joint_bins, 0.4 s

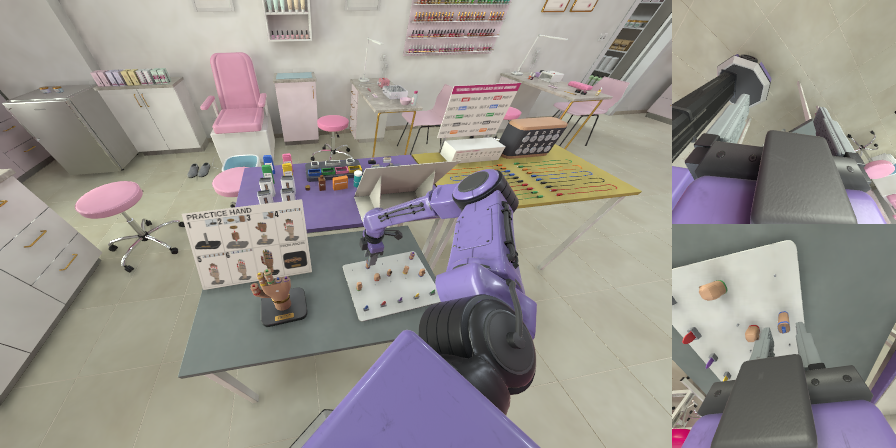R joints 114 70 21 88 -64 -52 -40, 420 -513 72, 0 0 -100, 88 -48 0, 34. L joints 123 113 79 132 34 149 -122, 298 439 370, 0 0 -100, 99 12 0, 94. Torso joints 841. Head -42 45. Camera 110 -54 800, 53 -47 -71, -67 -74 0

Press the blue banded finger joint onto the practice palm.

102 115 135 115 136 148 117 92 128 128 128 128 128 128 128 255 128 128 128
